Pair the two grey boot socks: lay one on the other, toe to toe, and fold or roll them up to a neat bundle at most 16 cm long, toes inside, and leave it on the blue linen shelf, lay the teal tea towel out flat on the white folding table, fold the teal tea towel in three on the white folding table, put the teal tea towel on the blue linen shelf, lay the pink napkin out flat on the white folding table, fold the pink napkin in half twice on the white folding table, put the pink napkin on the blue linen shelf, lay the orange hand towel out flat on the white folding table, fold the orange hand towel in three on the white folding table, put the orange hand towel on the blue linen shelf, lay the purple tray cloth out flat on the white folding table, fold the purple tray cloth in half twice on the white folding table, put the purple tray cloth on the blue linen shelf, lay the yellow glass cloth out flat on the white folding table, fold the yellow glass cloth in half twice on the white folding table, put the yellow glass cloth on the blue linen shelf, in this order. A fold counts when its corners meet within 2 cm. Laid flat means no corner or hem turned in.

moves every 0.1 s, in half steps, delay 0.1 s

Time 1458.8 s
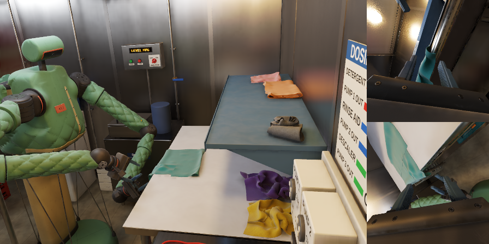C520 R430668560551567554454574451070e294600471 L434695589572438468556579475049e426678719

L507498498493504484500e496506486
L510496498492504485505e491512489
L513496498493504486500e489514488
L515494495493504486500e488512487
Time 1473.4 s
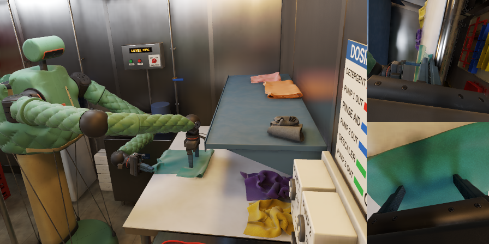C520 R500682603499600500471500404110e400592533 L447679584587512452489599506002e430672732

R491468498500500497500
R490462497
R487466497500500500491
R478472495
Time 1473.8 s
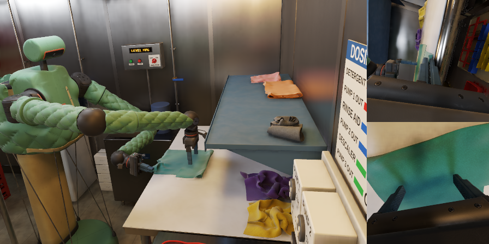C520 R499676602500600500471500404110e398589531 L447679584587512452489599506002e430672732

R469478487500502500471
R456480478500504500500
R445482475500504500476e475488468
R435482468500504503500 Le503498497
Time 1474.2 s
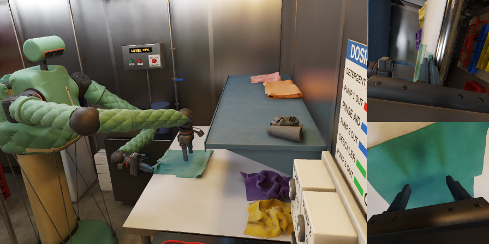C520 R491672599500600500469500405070e394586525 L447679584587512452489599506002e430672732

R431482467500504503481e464496456
R435484468502504501500
R438496471500504503490
R449498477500504503500
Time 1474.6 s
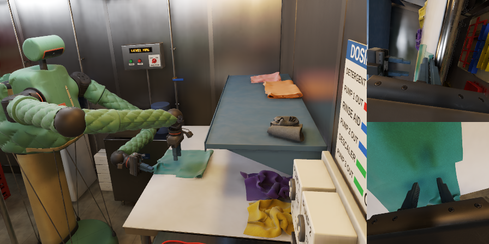C520 R477669592499600501467500406031e384581514 L447679584587512452489599506002e430671732

R453500481500504503490
R452506483
R450510481499504502492
R450514481
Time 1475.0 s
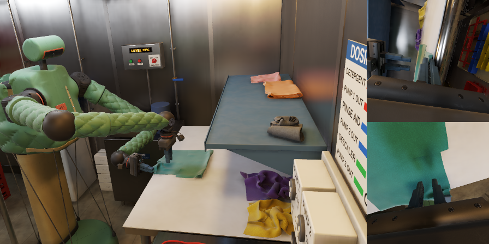C520 R467670587498600501464500407012e377581506 L447679584587512452489599506002e430671732

R455516485502502501496
R460518485502504501500
R466516487e485510487
R475510492
